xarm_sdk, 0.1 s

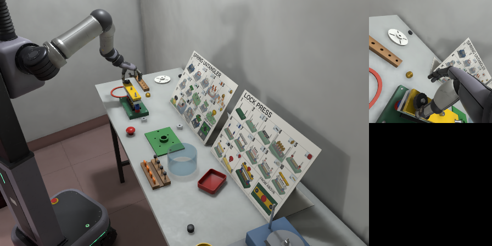R 544 -118 127, 1 -4 -100, 71 -70 4, 67, tips 4 -4 103, 20 75 105, 6 76 105, -8 34 55. Base. Camera -506 -1245 887, 66 50 -57, 59 -81 -2
arm.set_servo_cartesian([544.1, -118.5, 127.1, 177.9, 1.1, 45.2])
arm.set_gripper_position(708)
arm.move_thumb(3.9, -4.3, 102.9)
arm.move_index(19.8, 75.1, 105.4)
arm.move_middle(5.6, 75.7, 104.9)
arm.move_ring(-8.2, 33.7, 55.4)
base.move(0.0, 0.0, 0.0)

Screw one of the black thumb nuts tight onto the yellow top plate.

arm.set_servo_cartesian([550.6, -115.3, 127.7, 177.8, 0.9, 44.9])
arm.set_gripper_position(685)
arm.move_thumb(15.7, -1.1, 104.0)
arm.move_index(19.8, 75.3, 105.4)
arm.move_middle(5.7, 75.9, 104.9)
arm.move_ring(-8.3, 33.7, 55.5)
base.move(0.2, 0.1, 0.0)
